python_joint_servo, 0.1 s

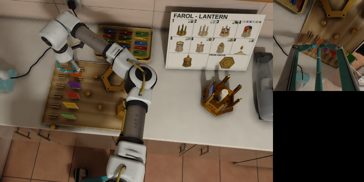R joints 78 23 -75 71 -104 96 61, 607 -48 1018, 0 0 -100, -97 26 0, 0, tips 0 -8 199, 5 4 199, -4 4 199. Torso joints 464. Base. Camera 63 -264 2041, 36 -6 -93, -16 -99 0
arm.servo_j([1.359, 0.402, -1.307, 1.243, -1.822, 1.668, 1.065])
arm.gripper.move(0.000)
arm.move_thumb(0.000, -0.008, 0.199)
arm.move_index(0.005, 0.004, 0.199)
arm.move_middle(-0.004, 0.004, 0.199)
torso.move(0.464)
base.move(0.000, 0.000, 0.000)

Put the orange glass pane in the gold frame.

arm.servo_j([1.428, 0.405, -1.279, 1.255, -1.778, 1.746, 1.074])
arm.gripper.move(0.008)
arm.move_thumb(0.000, 0.005, 0.194)
arm.move_index(-0.010, -0.006, 0.193)
arm.move_middle(0.012, -0.007, 0.191)
